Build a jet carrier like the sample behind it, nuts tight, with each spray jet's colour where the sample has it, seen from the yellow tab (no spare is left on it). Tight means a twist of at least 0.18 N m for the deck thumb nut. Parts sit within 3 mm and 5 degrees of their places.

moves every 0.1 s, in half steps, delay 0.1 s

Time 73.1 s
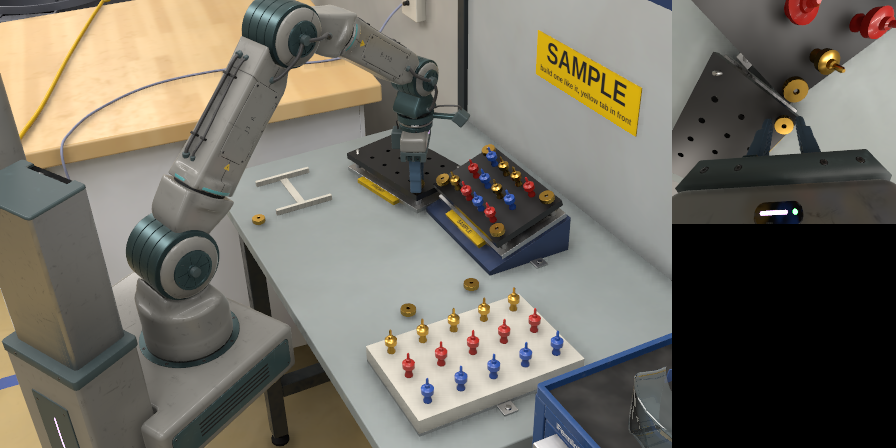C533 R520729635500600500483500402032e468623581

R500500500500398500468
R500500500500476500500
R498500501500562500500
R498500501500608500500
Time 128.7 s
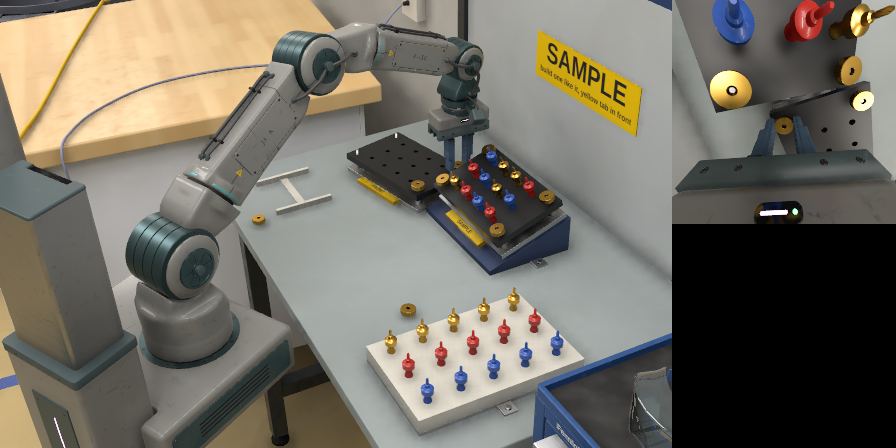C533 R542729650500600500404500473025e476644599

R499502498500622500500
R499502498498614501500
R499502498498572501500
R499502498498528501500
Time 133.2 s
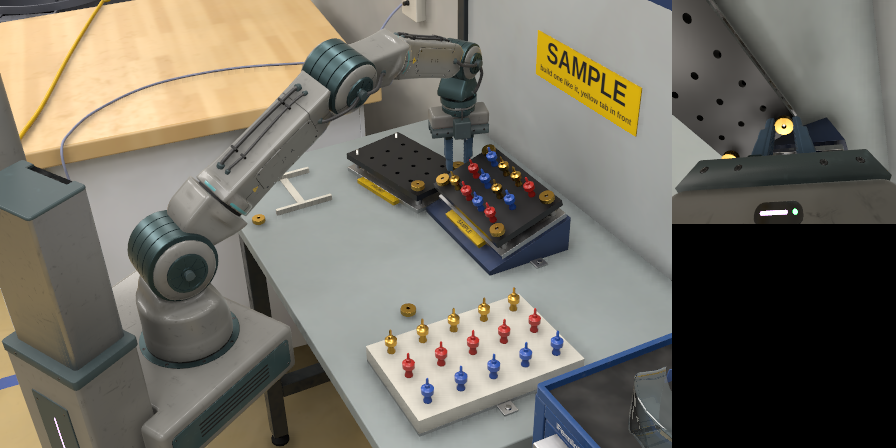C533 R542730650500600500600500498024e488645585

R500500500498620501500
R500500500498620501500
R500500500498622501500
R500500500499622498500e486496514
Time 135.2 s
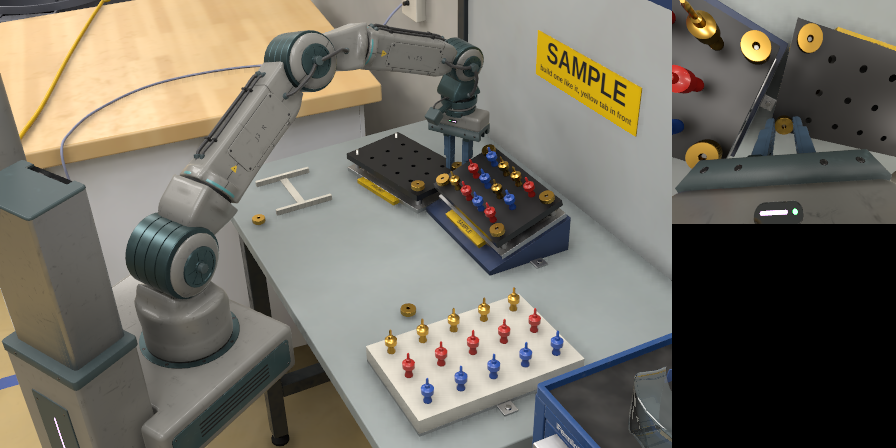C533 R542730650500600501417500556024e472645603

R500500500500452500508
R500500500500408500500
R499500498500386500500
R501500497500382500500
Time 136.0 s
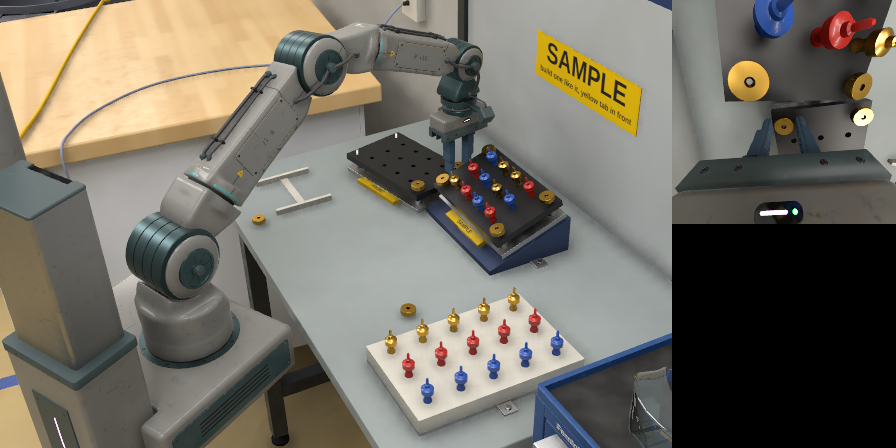C533 R542730650500600500423500436032e476644598

R500498500500380500500e523498476
R500500500500380500500
R502500499501380502500
R500500500501382502500
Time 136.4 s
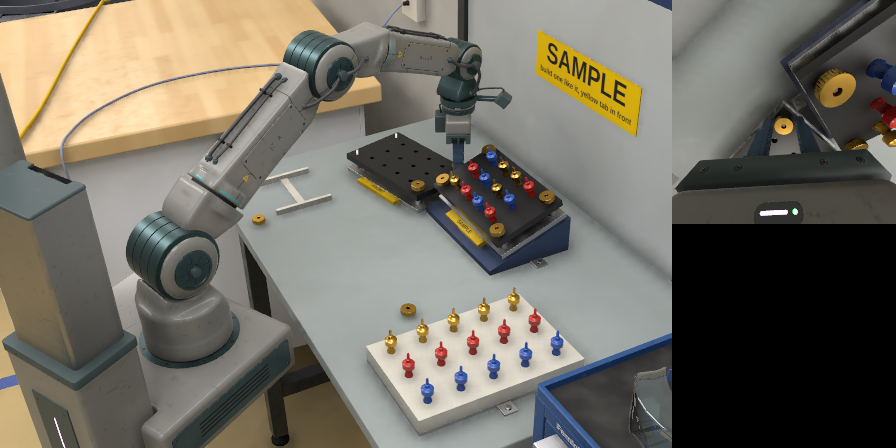C533 R542730650500600500489500401032e480643593

R500500500500382500500
R500498500500380500500
R500500500500380500500
R500500500500380500500
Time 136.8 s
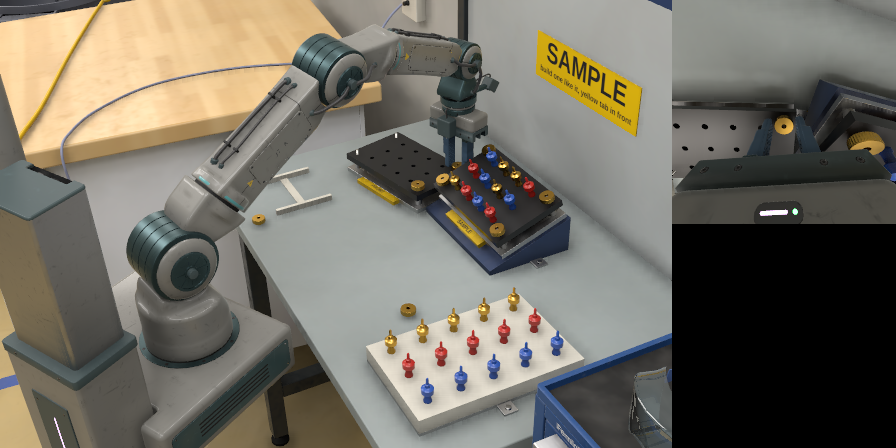C533 R542729650500600500568500427032e484644589

R499500498500380500500
R500500500500380500500
R500502500501380502500
R500500500501382502500
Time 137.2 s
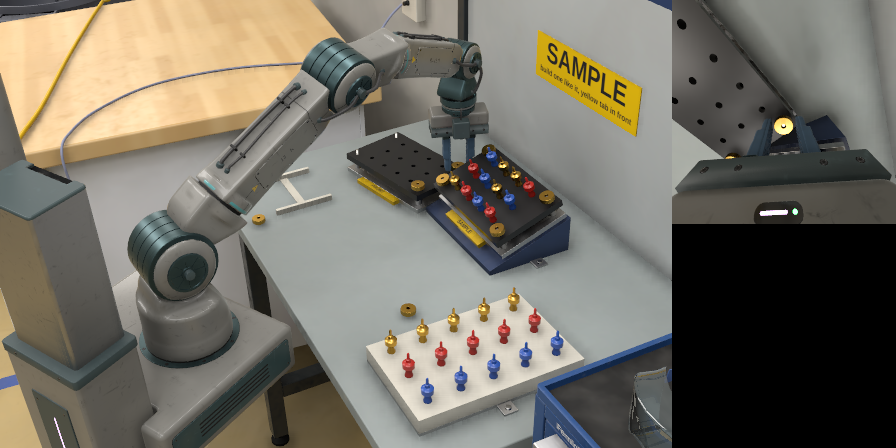C533 R542730650501600500599499515032e487645586

R500500500500382500500e521512478
R500500500500380500500
R500500500500380500500
R500500500500380500500
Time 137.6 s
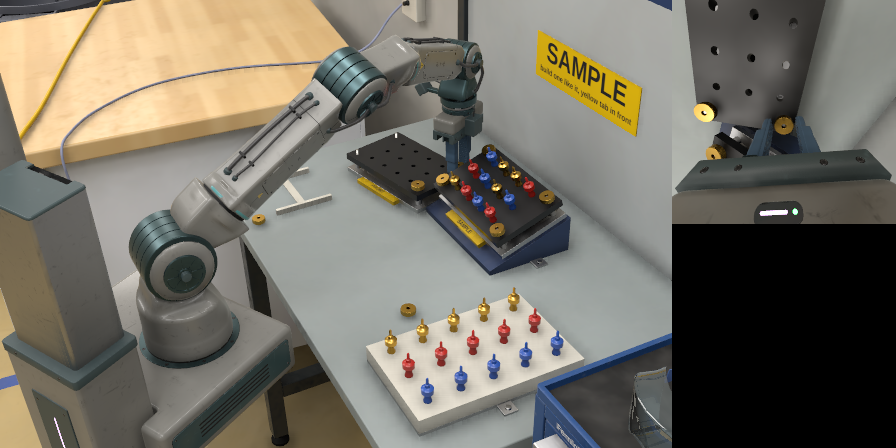C533 R542730650500600500553500585032e492647582

R500500500500380500500
R500500500501396502468
R500500500501474502500
R500498500500560500500
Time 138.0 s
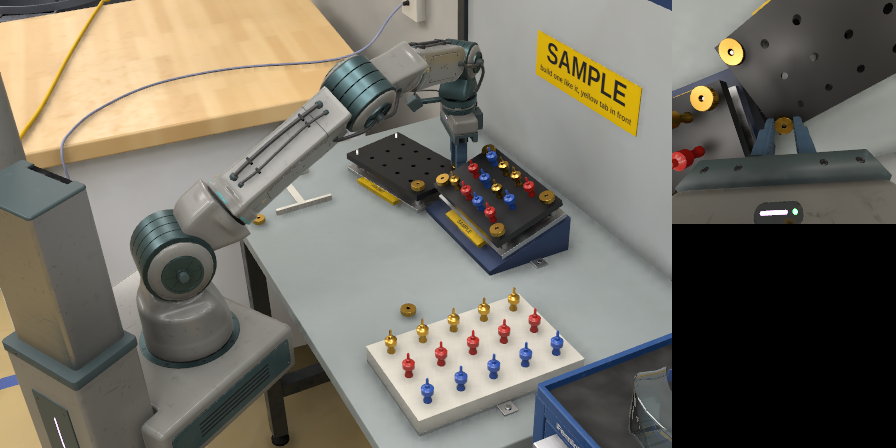C533 R542730650500600500480500598025e495650579

R500500500499606498500
R500500500499614498500
R500498500499614498500
R500498500500614500500e487490512
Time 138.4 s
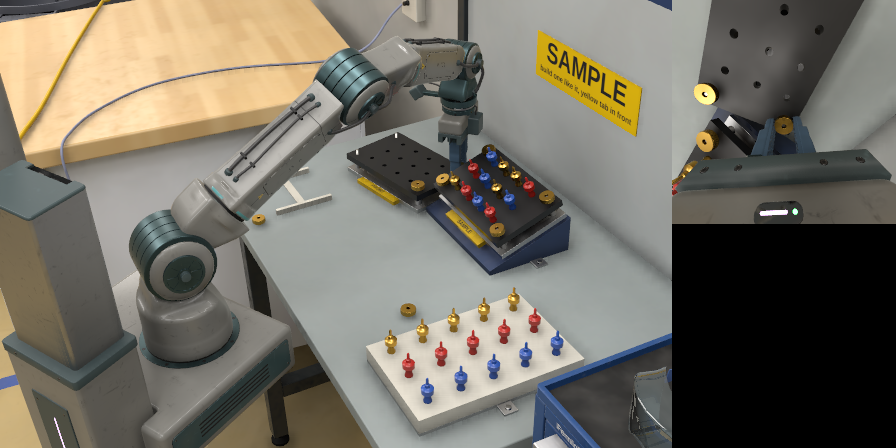C533 R542730650500600500550500586025e492648581

R500498500500616500500
R500498500500616500500
R500498500499614498500
R500498500499614498500
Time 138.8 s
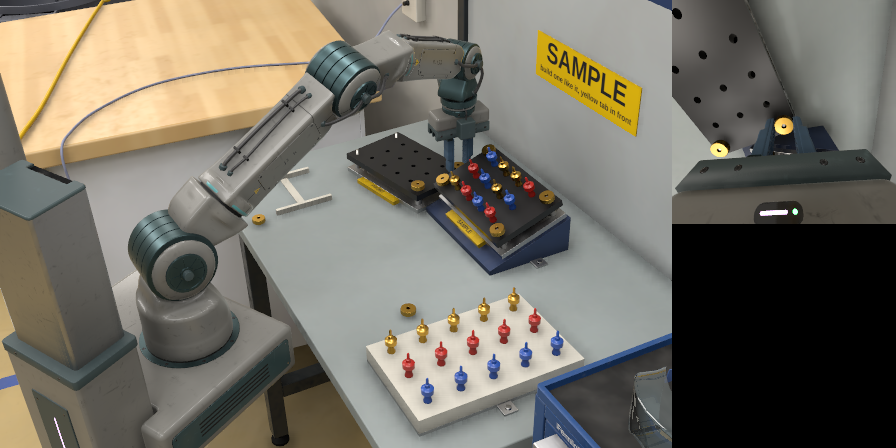C533 R542730650500600500598500521025e489646584

R500498500500614500500
R500498500500614500500
R500498500500614500500
R500498500498616501500
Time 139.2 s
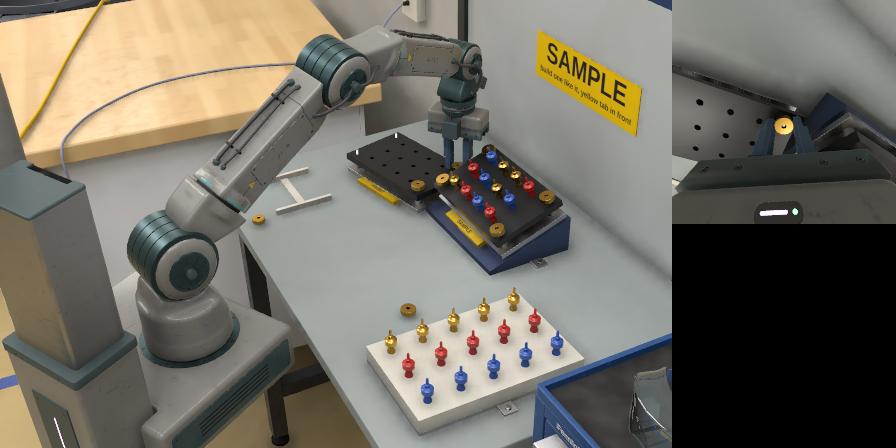C533 R542730650500600500582500443025e485644588

R500498500498616501500
R500498500499614498500
R502498499499614498500
R502498499500614500500
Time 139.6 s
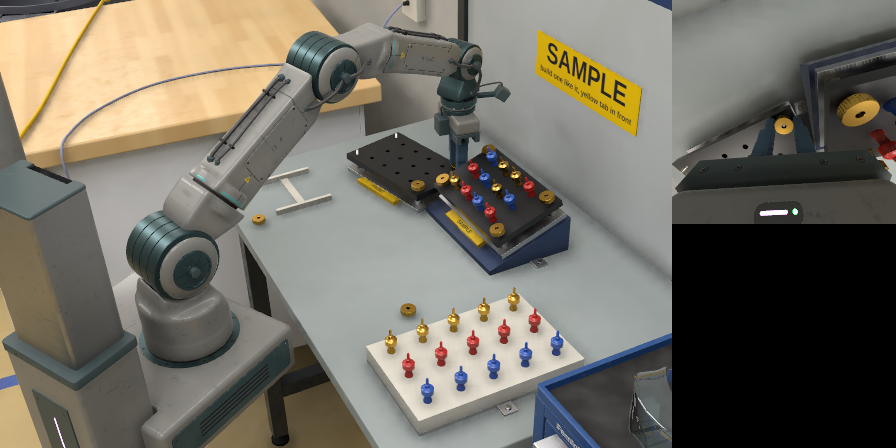C533 R542730650500600500514500401025e482644592

R502500499500614500500
R502500499497608499500e488502513
R502498499497570499500
hold
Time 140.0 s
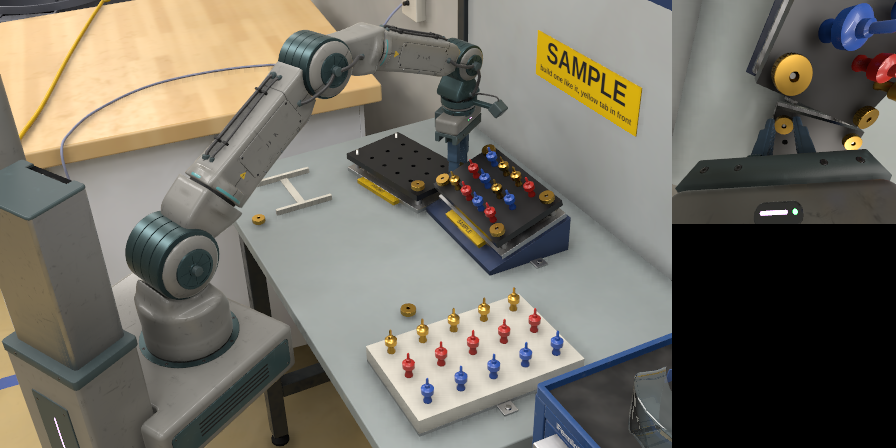C533 R542730650500600500446500416025e479644595

R500498500500504500500
hold
R500498500500506500500
R500498500500532500500
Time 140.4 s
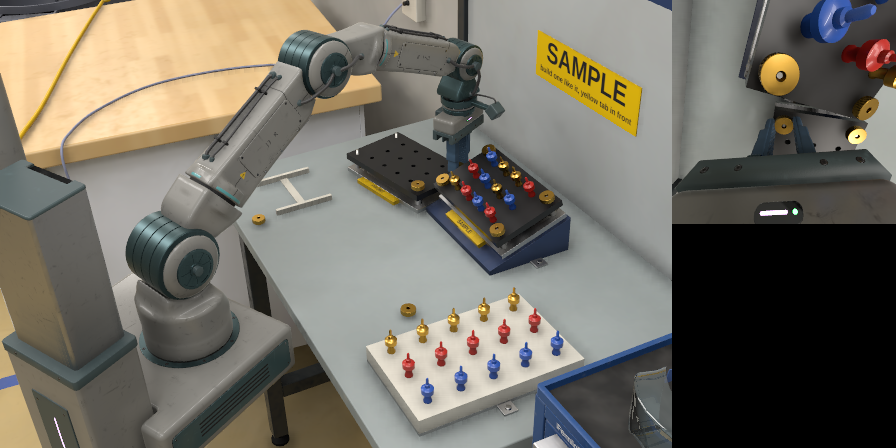C533 R542730650500600500436500423025e478644596

R500498500500558500500
R502498499500546500500
R500500500500520500500
hold
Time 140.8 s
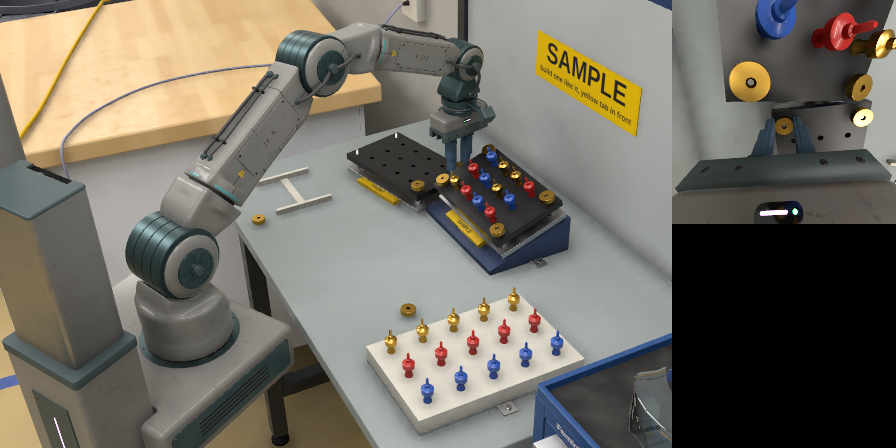C533 R542730650500600500417500444024e477644597

hold
R500500500500532500500
R500500500500560500500
R500500500500550500500
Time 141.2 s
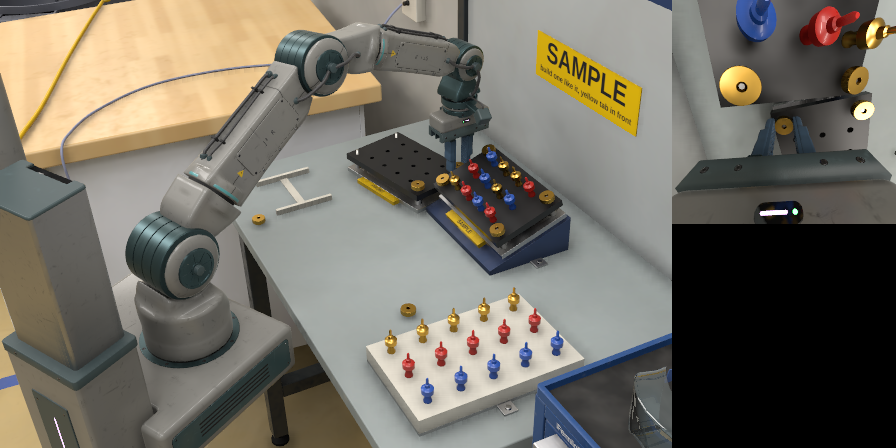C533 R542730650500600500409500458024e477644597

hold
hold
hold
R500500500498534501500
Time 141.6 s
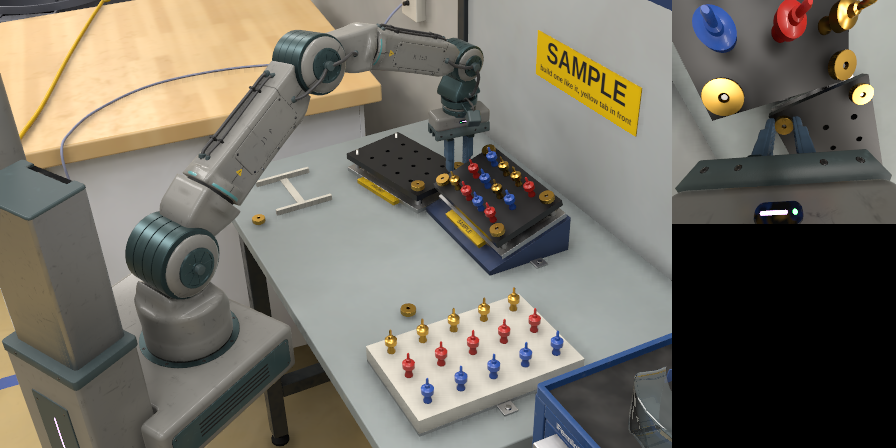C533 R542730650500600500404500471024e476644598

R500500500498562501500
R500500500500552500500
hold
hold
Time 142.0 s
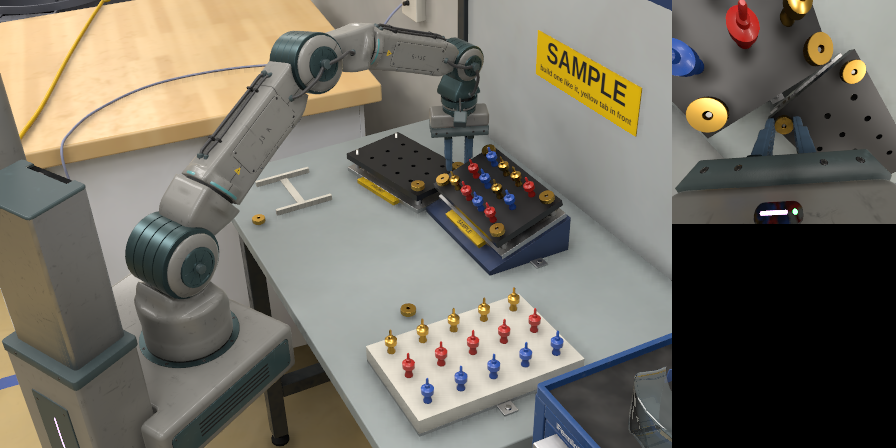C533 R542730650500600501400500501025e475644600

hold
R500500500500500500511
hold
hold
hold
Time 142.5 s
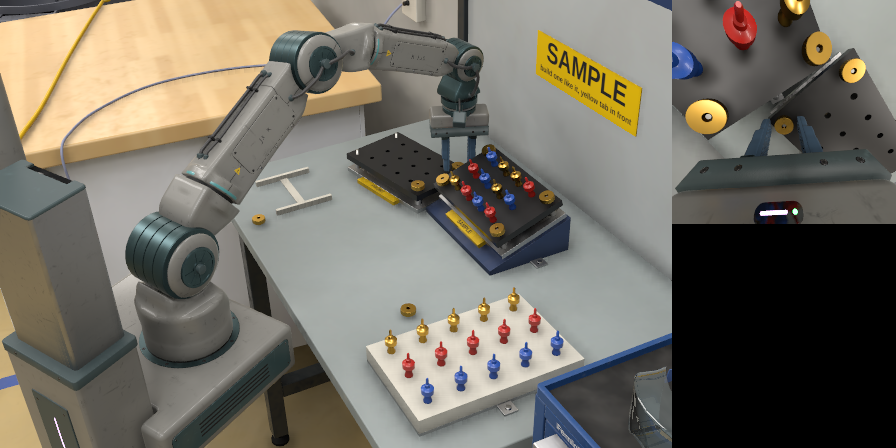C533 R542730650500600501400500502036e475644600

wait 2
R497480497500496500506
R486462497500488500500
R453458491500466500500
R419472485500444500500
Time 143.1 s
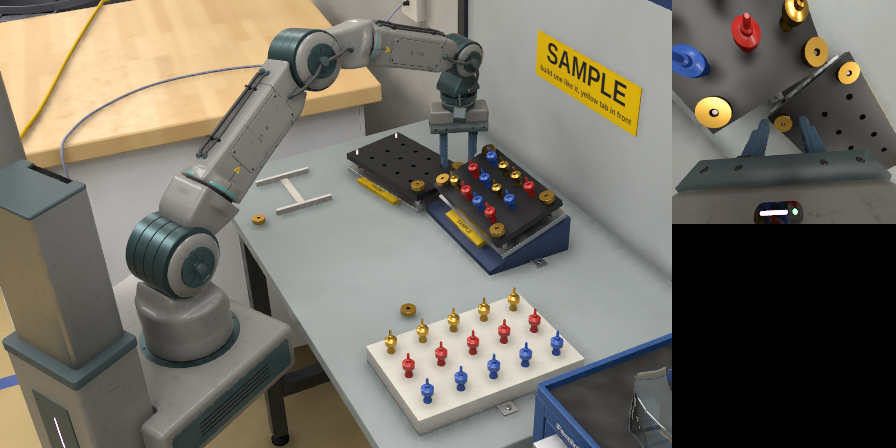C533 R541726649500600501400500498042e473642599

R394482478500428500500
R384488476500422500500
R383496476500420500500
R381500477500420500500
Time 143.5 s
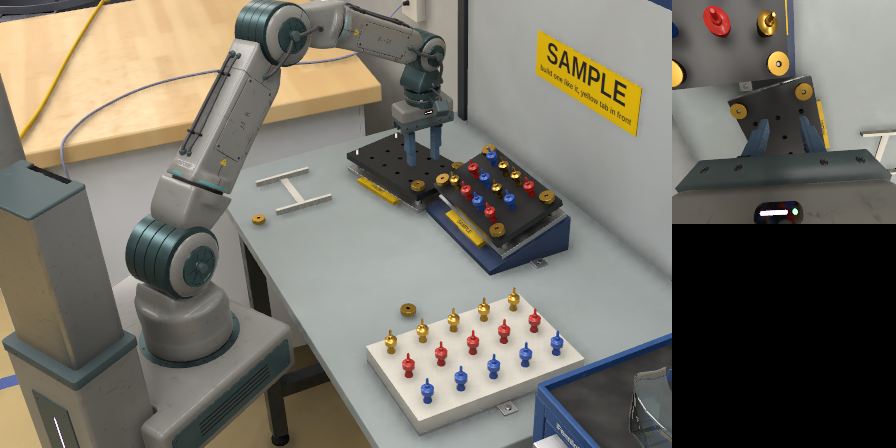C533 R521722645500600501412500453042e462626592

R381502477498422501500
R381504477498422501500
R383508476500422500500
R383510476500420500500
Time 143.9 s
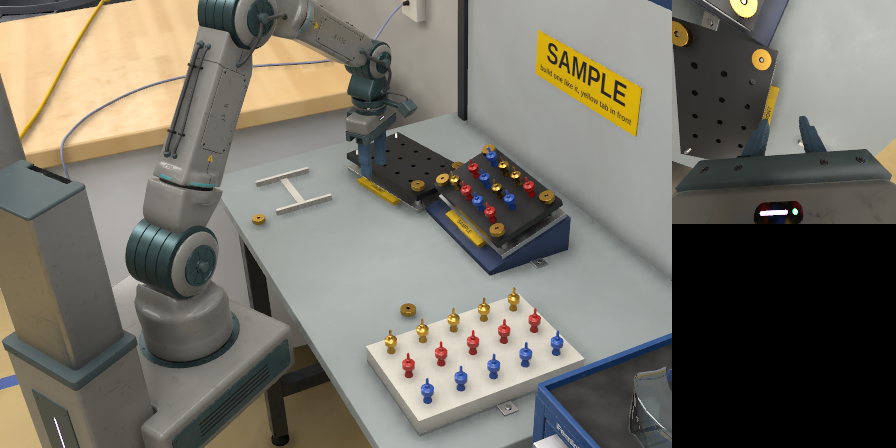C533 R497722641500600500452500412042e450615583

R383510476498420501500
R381514479498422501500
R383518476500422500500
R383520476501422502500
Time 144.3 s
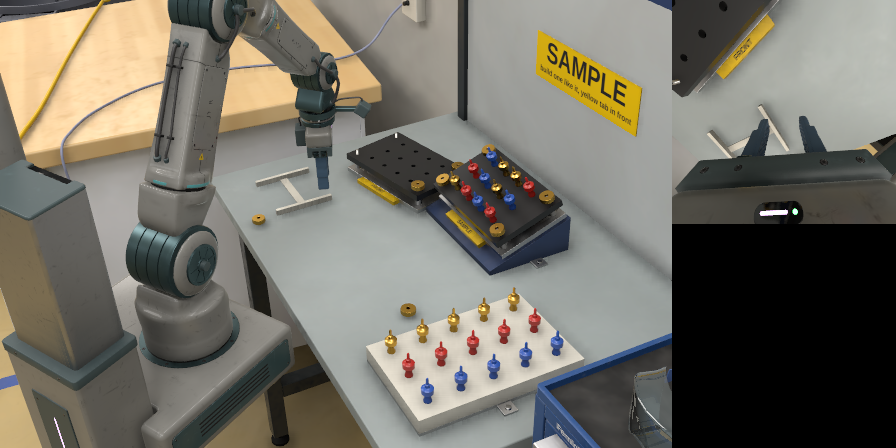C533 R472724636501600500508500400042e441608575

R386526479499422503500
R395532480498426501500
R422536484498442501500
R452534489500460500500e505508513
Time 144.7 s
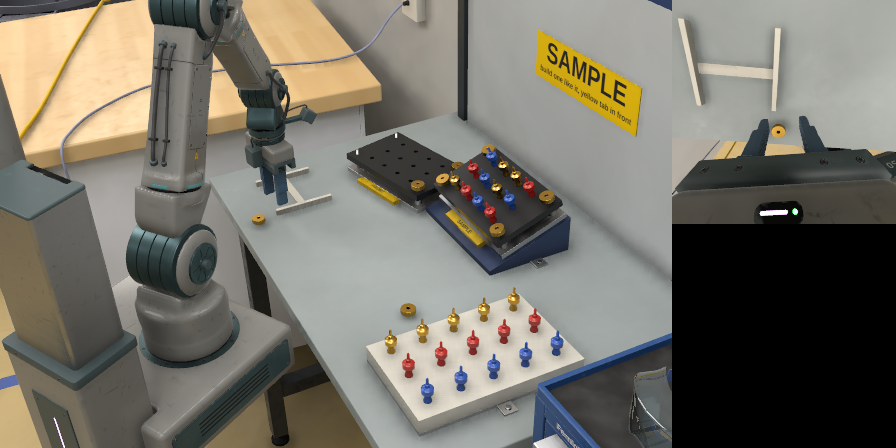C533 R451729631500600500555500416042e435606572

R480522497501478502500
R496508500
hold
hold
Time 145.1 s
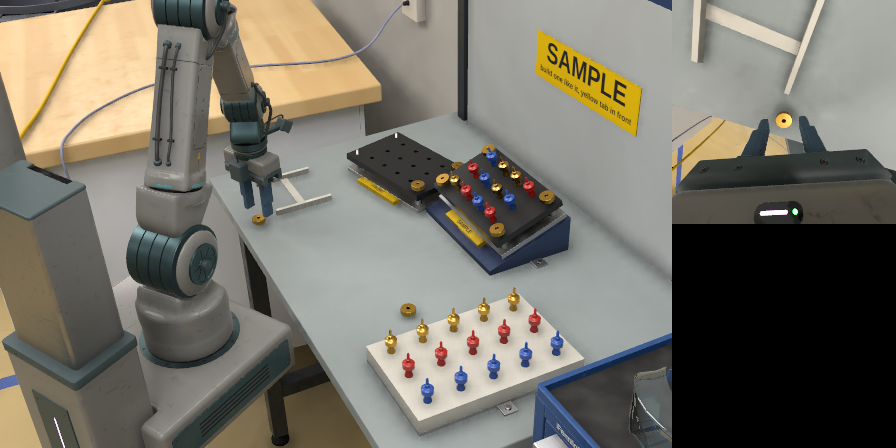C533 R442734630500600500574500433042e436607574

R497512499
R497524497
R497530497
R499526498
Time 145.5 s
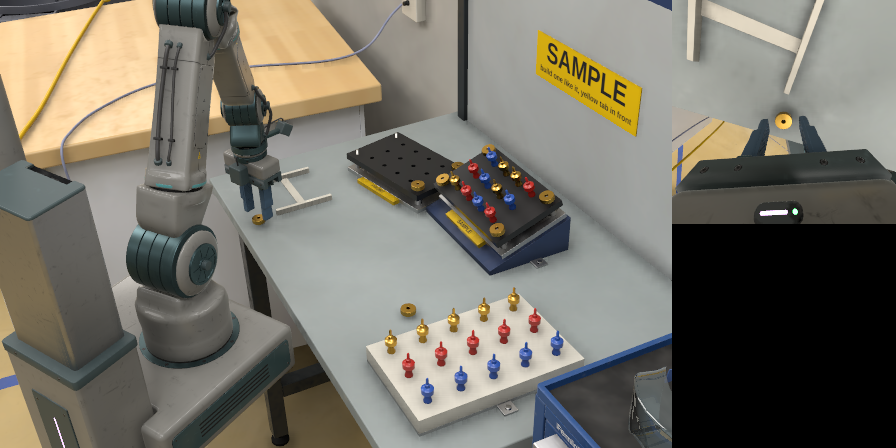C533 R441737629500600500574500433042e437608576

R500514500
hold
R500500500
R500500500499500498460
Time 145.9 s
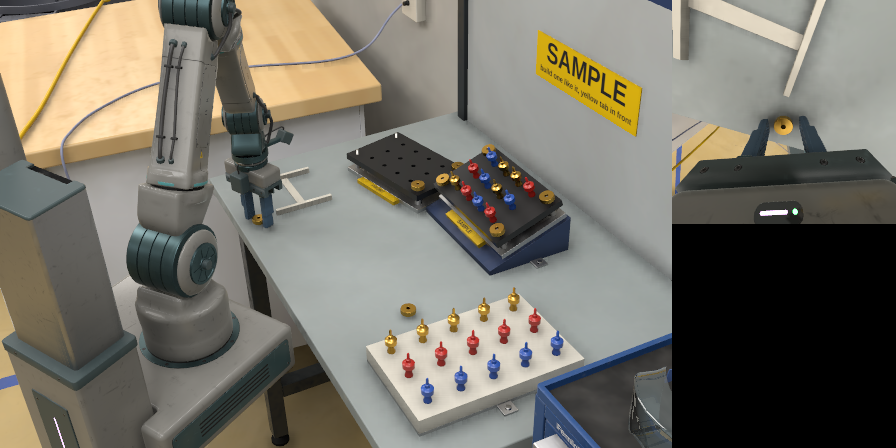C533 R441740629500600500574500433042e438609578

R500500500499500498460
R500500500500500500472
R500500500
hold
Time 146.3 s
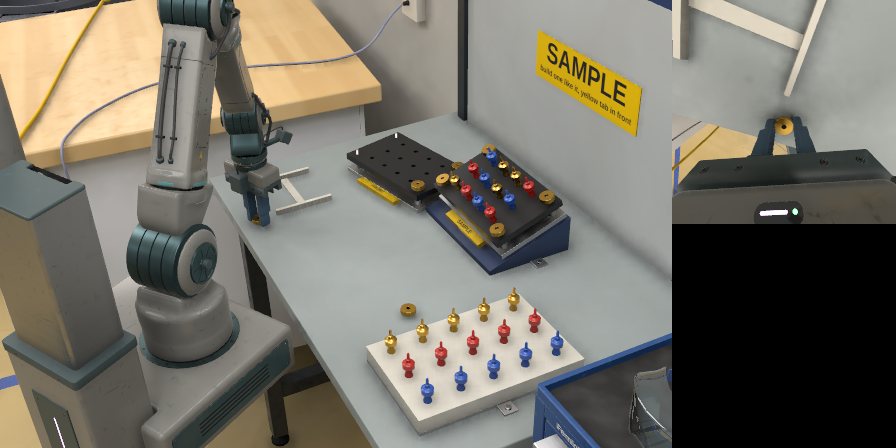C533 R441740629500600500574500433025e437609579

hold
hold
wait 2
R503482501500490500500
R506464504500474500500
